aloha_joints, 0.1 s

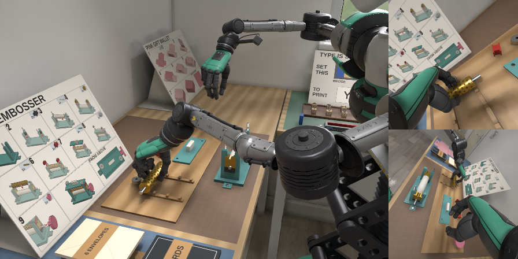R joints 104 78 -90 110 111 -60 -33, 490 -255 911, 0 0 -100, 50 87 0, 27, tips 15 26 124, 23 68 125, 7 68 125, -10 40 66, -22 39 59. L joints 82 29 -81 83 46 -60 49, 645 59 781, 1 0 -100, -98 21 0, 23, tips 15 -27 124, 23 -64 125, 6 -64 125, -10 -41 58, -21 -40 53. Torso joints 180. Base. Camera 459 859 1295, 9 -90 -42, -99 -10 1
[1.432, 0.506, -1.421, 1.440, 0.796, -1.043, 0.854, 0.24, 0.015, -0.027, 0.124, 0.023, -0.064, 0.125, 0.006, -0.064, 0.125, -0.010, -0.041, 0.058, -0.021, -0.040, 0.053, 1.822, 1.368, -1.576, 1.922, 1.930, -1.042, -0.579, 0.28, 0.015, 0.026, 0.124, 0.023, 0.068, 0.125, 0.007, 0.068, 0.125, -0.010, 0.040, 0.066, -0.022, 0.039, 0.059, 0.180, 0.000, 0.000, 0.000]

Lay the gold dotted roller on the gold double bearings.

[1.475, 0.519, -1.388, 1.488, 0.834, -1.113, 0.842, 0.08, 0.018, -0.057, 0.112, 0.021, -0.049, 0.120, 0.005, -0.050, 0.119, -0.010, -0.041, 0.057, -0.021, -0.041, 0.051, 1.821, 1.369, -1.576, 1.924, 1.930, -1.041, -0.579, 0.29, 0.015, 0.026, 0.124, 0.023, 0.069, 0.125, 0.007, 0.068, 0.125, -0.010, 0.040, 0.066, -0.021, 0.039, 0.059, 0.180, 0.000, 0.000, 0.000]
